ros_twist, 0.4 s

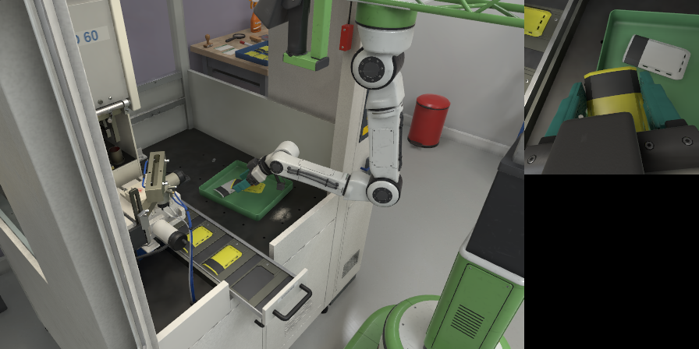R 732 113 108, 67 32 -67, 44 -90 0, 65. Camera -110 929 962, 55 -61 -57, -74 -67 0

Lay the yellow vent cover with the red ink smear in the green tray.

twist: {linear: {x: 0.018, y: -0.072, z: -0.148}, angular: {x: 0.03, y: -0.03, z: -0.38}}
gripper: {position: 0.060}
